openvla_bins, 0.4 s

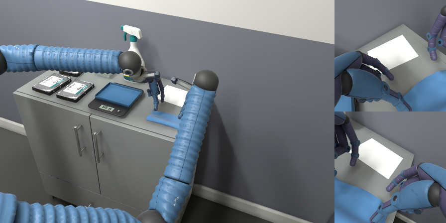R 66 1 1108, -39 71 59, 36 -47 81, 35, tips 15 6 144, 15 78 142, 6 35 80, -9 32 71. L -36 -34 1147, 24 88 41, -36 47 -81, 37, tips 16 -4 144, 15 -78 142, 6 -34 80, -9 -31 70. Camera 1502, 5 -80 -60

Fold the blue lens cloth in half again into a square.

129 113 116 137 108 107 78 128 128 128 128 128 128 128 128 128 128 128 128 125 106 110 132 127 129 80 128 128 128 128 128 128 128 128 128 128 128 128
